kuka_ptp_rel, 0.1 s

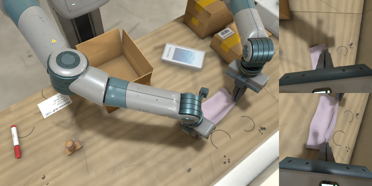R joints 88 3 -103 51 103 -59 -58, 792 73 27, 16 32 -94, 96 18 22, 3. L joints 79 33 -77 70 -107 87 133, 774 282 47, 14 3 -99, 98 12 14, 3. Torso joints 663. Camera 885 -258 809, -40 27 -88, 57 82 -1

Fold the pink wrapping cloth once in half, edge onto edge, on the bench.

R: GRIP(1.2)
L: PTP_REL {A1 -0.20, A2 0.45, A3 0.02, A4 1.13, A5 -0.61, A6 -0.23, A7 2.00}
L: GRIP(0.4)
